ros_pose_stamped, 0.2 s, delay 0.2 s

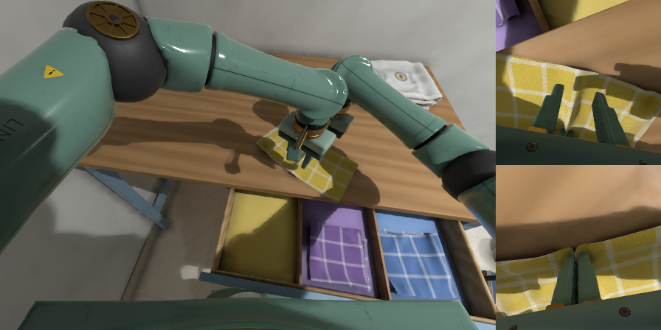R 551 -201 805, -10 10 -99, -66 -75 -1, 3. L 470 -131 844, 4 -4 -100, 66 75 0, 36. Base. Head 0 57. Camera 172 0 1274, 54 0 -84, 0 -100 0
right_pose: {position: {x: 0.5509, y: -0.2007, z: 0.8046}, orientation: {x: -0.933, y: 0.353, z: 0.064, w: 0.027}}
right_gripper: {position: 0.0034}
left_pose: {position: {x: 0.4699, y: -0.1309, z: 0.8436}, orientation: {x: 0.354, y: 0.935, z: -0.010, w: 0.026}}
left_gripper: {position: 0.0357}
base: {forward: 0.0000, left: 0.0000, turn_left: 0.000}
head: {pan: -0.002, tilt: 0.996}

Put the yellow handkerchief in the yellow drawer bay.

right_pose: {position: {x: 0.5541, y: -0.2040, z: 0.8182}, orientation: {x: -0.933, y: 0.354, z: 0.065, w: 0.026}}
right_gripper: {position: 0.0050}
left_pose: {position: {x: 0.4703, y: -0.1309, z: 0.8434}, orientation: {x: 0.354, y: 0.935, z: -0.010, w: 0.025}}
base: {forward: 0.0000, left: 0.0001, turn_left: 0.000}
